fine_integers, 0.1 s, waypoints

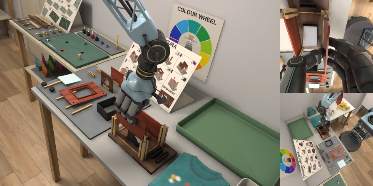R 558 -301 179, -10 14 -99, -99 3 10, 0, tips 0 -12 175, 30 8 178, 0 9 177, -30 9 178. Camera 55 -749 768, 62 52 -59, 69 -72 10
55819,-30074,17928,-21573,22325,2601,0,0,-1191,17541,3034,835,17790,0,910,17737,-3034,931,17793

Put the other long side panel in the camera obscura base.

56075,-30097,13166,-21539,22300,2629,15,0,1487,16000,3034,-955,16896,0,-388,17173,-3034,-661,17020
